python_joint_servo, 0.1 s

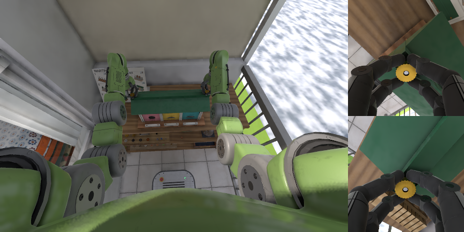R joints 7 38 22 48 128 137 83, 649 -266 265, 0 0 -100, 79 62 0, 2, tips 19 -10 146, 18 8 146, -18 10 146, -18 -9 146. L joints 6 32 49 17 138 122 -89, 648 258 266, 0 0 -100, 75 -66 -1, 2, tips 19 8 146, 18 -9 146, -18 -10 146, -18 10 147. Torso joints 839. Base. Camera 103 -4 889, 50 -3 -87, -5 -100 0
right.servo_j([0.120, 0.659, 0.390, 0.831, 2.235, 2.395, 1.453])
right.gripper.move(0.002)
right.move_thumb(0.019, -0.010, 0.146)
right.move_index(0.018, 0.008, 0.146)
right.move_middle(-0.018, 0.010, 0.146)
right.move_ring(-0.018, -0.009, 0.146)
left.servo_j([0.105, 0.552, 0.862, 0.303, 2.406, 2.125, -1.555])
left.gripper.move(0.002)
left.move_thumb(0.019, 0.008, 0.146)
left.move_index(0.018, -0.009, 0.146)
left.move_middle(-0.018, -0.010, 0.146)
left.move_ring(-0.018, 0.010, 0.147)
torso.move(0.839)
base.move(0.000, 0.000, 0.000)

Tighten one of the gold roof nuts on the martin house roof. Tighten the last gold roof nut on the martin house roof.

right.servo_j([0.119, 0.670, 0.364, 0.852, 2.223, 2.409, 1.919])
right.gripper.move(0.000)
right.move_thumb(0.019, -0.009, 0.145)
right.move_ring(-0.018, -0.008, 0.146)
left.servo_j([0.105, 0.549, 0.866, 0.298, 2.409, 2.117, -2.016])
left.gripper.move(0.000)
left.move_thumb(0.018, 0.008, 0.146)
left.move_index(0.018, -0.008, 0.145)
left.move_ring(-0.018, 0.007, 0.145)
